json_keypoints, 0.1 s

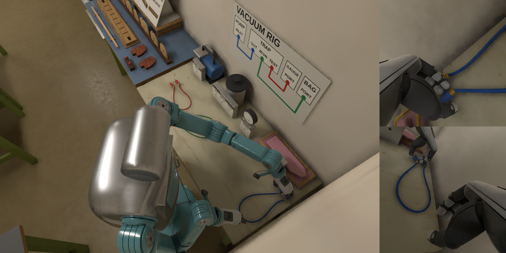R 396 -126 103, 7 0 -100, 100 0 7, 34, tips 15 23 124, 21 71 125, 4 71 125. L 634 31 22, 7 8 -99, -70 71 1, 29, tips 15 -25 125, 21 -69 126, 4 -69 125. Base. Camera 301 -294 1179, -9 49 -87, 100 7 -6
{"right": {"points": [387.7, -125.8, 222.2, 369.7, -125.9, 100.6, 423.1, -126.0, 104.5], "thumb": [14.7, 22.5, 124.2], "index": [21.0, 70.9, 125.5], "middle": [4.2, 71.4, 125.5]}, "left": {"points": [625.1, 21.7, 141.0, 616.5, 48.7, 21.9, 650.8, 13.9, 21.5], "thumb": [15.0, -25.0, 124.7], "index": [21.2, -69.0, 125.6], "middle": [4.3, -68.6, 125.4]}, "base": [0.0, 0.0, 0.000]}

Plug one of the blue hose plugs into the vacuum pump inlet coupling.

{"right": {"thumb": [14.7, 22.3, 124.5], "index": [21.0, 71.1, 125.5], "middle": [4.2, 71.1, 125.7]}, "left": {"points": [624.7, 21.6, 139.2, 616.0, 48.7, 20.1, 650.4, 13.8, 19.8], "thumb": [14.7, -25.4, 124.3], "index": [21.3, -69.0, 125.9], "middle": [4.3, -68.6, 125.3]}, "base": [0.1, 0.0, 0.000]}
